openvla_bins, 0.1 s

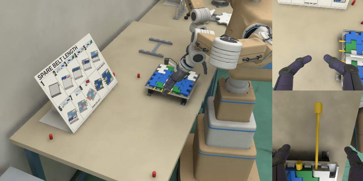R 306 -118 1650, 0 80 60, 91 25 -33, 126, tips 0 -74 146, 0 73 147. L 130 -7 1358, -48 61 63, 25 -59 76, 28, tips 0 22 146, 0 -22 146. Base. Camera 1830, 0 -79 -61

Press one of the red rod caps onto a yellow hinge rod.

128 128 128 128 128 128 254 128 132 129 128 124 128 128 128 128 128 128 128 56 128 128 128 128 128 128 128 128 128
